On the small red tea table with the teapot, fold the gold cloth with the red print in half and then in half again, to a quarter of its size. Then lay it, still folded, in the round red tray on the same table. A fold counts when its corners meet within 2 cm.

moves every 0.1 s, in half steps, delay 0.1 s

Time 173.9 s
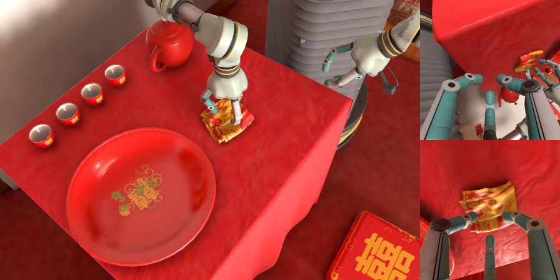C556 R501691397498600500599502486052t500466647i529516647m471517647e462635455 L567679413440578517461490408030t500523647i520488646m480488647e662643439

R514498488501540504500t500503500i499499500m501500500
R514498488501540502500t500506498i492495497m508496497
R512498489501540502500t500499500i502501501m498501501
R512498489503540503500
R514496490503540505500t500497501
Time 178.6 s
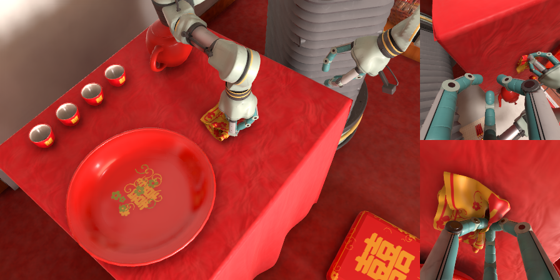C556 R506702392497600503566504425002t500488643i506505641m494504641e469645449 L567679413440578517461490408030t500523647i520488646m480488647e662643439

R495504509t500495503i508502505m493503505
R495504509t500493504i509503505m492504505
R495504511t500497503i504500502m497501502
Rt500504499i493494496m507495496
R495506511t500511495i484488489m516489489
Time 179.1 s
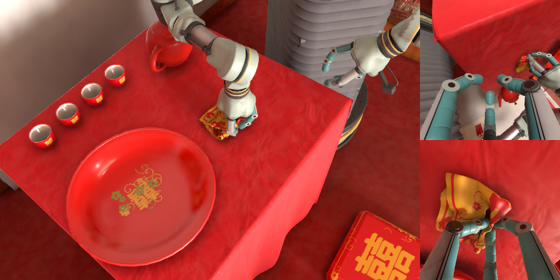C556 R505702393497600503566504425009t500489643i510508644m490508644e468644450 L567679413440578517461490408030t500523647i520488646m480488647e662643439

R495504509t500512494i482487487m518488488
R495502509
hold
R498504506
Rt500511494
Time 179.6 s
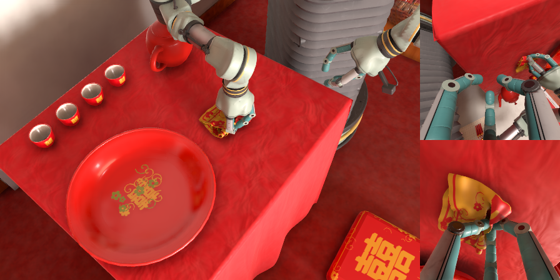C556 R505702394497600503566504425003t500491643i507507643m493506643e467644451 L567679413440578517461490408030t500523647i520488646m480488647e662643439

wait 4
R499490502
R499482504
R498470506
R498460508t500512494i485488489
R495454509
R495456511
